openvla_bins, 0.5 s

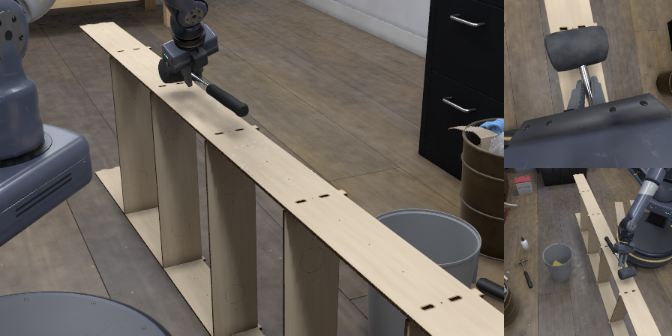R -129 -197 1722, 0 55 84, 83 -47 31, 14. Camera 1078, -1 -91 -41

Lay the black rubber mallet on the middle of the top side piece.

131 130 122 128 128 128 1
